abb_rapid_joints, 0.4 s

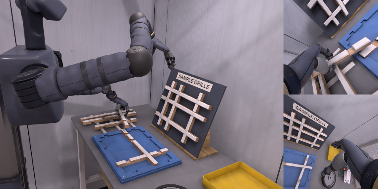R joints 105 14 -73 89 -112 100 -110, 554 11 492, 0 0 -100, 100 0 0, 96, tips 15 -12 123, 21 106 124, 4 106 125, -13 107 122, -28 104 102. L joints -10 47 4 104 40 -56 12, 468 433 68, 1 1 -100, -100 -4 -1, 17, tips 15 -30 124, 23 -62 125, 6 -63 125, -10 -43 56, -22 -42 51. Torso joints 849. Camera 209 -969 712, 25 91 -33, 97 -26 3
T_ROB_R: MoveAbsJ [105.3,14.0,-73.1,89.3,-111.5,100.3,-109.8], vmax, fine, tool0;
T_ROB_R: g_MoveTo 96.0;
T_ROB_R: Set_thumb [14.9,-12.0,123.1];
T_ROB_R: Set_index [21.1,105.6,124.2];
T_ROB_R: Set_middle [3.9,106.3,125.3];
T_ROB_R: Set_ring [-12.6,106.7,121.6];
T_ROB_R: Set_little [-28.2,104.3,102.2];
T_ROB_L: MoveAbsJ [-9.9,47.5,4.0,104.1,39.6,-55.8,11.9], vmax, fine, tool0;
T_ROB_L: g_MoveTo 16.9;
T_ROB_L: Set_thumb [15.2,-30.4,124.1];
T_ROB_L: Set_index [23.4,-62.1,125.3];
T_ROB_L: Set_middle [6.2,-62.6,125.2];
T_ROB_L: Set_ring [-9.9,-42.7,55.9];
T_ROB_L: Set_little [-21.9,-41.7,51.1];
Set_torso [848.7];

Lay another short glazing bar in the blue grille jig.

T_ROB_L: MoveAbsJ [-6.2,54.0,-5.1,102.8,60.5,-50.5,-13.6], vmax, fine, tool0;
T_ROB_L: g_MoveTo 1.5;
T_ROB_L: Set_thumb [17.0,-46.8,119.0];
T_ROB_L: Set_index [22.1,-53.1,122.2];
T_ROB_L: Set_middle [5.8,-54.7,122.2];
T_ROB_L: Set_ring [-10.0,-43.0,55.7];
T_ROB_L: Set_little [-21.5,-41.8,51.3];
